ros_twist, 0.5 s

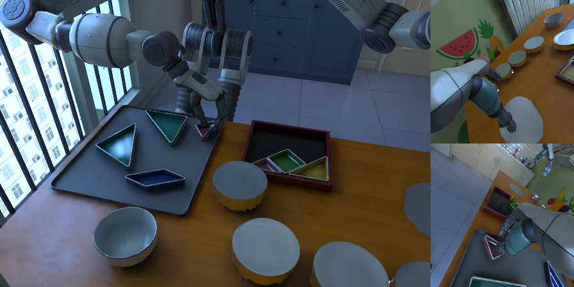R 344 161 53, 0 9 -100, 2 100 9, 17, tips 21 39 153, 30 76 154, 6 77 154. L 420 764 229, 0 0 -100, -98 18 0, 119, tips 21 13 152, 30 -130 154, 6 -130 154. Camera 1086 469 596, -74 -29 -62, -38 93 2

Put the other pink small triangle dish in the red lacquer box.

right_twist: {linear: {x: -0.006, y: -0.002, z: -0.013}, angular: {x: 0.00, y: 0.00, z: 0.00}}
right_gripper: {position: 0.016}
right_thumb: {thumb_x: 0.000, thumb_y: 0.000, thumb_z: 0.000}
right_index: {index_x: 0.000, index_y: 0.000, index_z: 0.000}
right_middle: {middle_x: 0.000, middle_y: 0.000, middle_z: 0.000}
left_twist: {linear: {x: 0.000, y: 0.000, z: 0.000}, angular: {x: 0.00, y: 0.00, z: 0.00}}
left_gripper: {position: 0.119}
left_thumb: {thumb_x: 0.000, thumb_y: 0.000, thumb_z: 0.000}
left_index: {index_x: 0.000, index_y: 0.000, index_z: 0.000}
left_middle: {middle_x: 0.000, middle_y: 0.000, middle_z: 0.000}
